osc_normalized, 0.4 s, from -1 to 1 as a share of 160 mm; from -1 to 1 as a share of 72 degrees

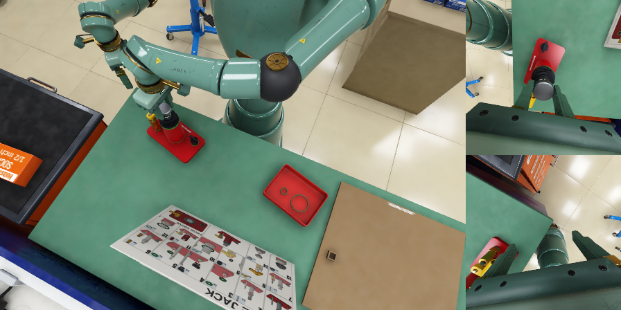R 390 -311 132, 0 0 -100, -60 -80 0, 110. L 448 -67 198, 0 0 -100, 100 9 0, 37. Base. Camera 660 321 853, -30 -21 -93, -58 81 1

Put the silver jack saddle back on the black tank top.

[0.000, 0.000, 0.000, 0.000, 0.000, 0.000, -1.00, 0.002, -0.002, -0.012, 0.000, 0.000, 0.000, 0.44, 0.000, 0.000, 0.000]
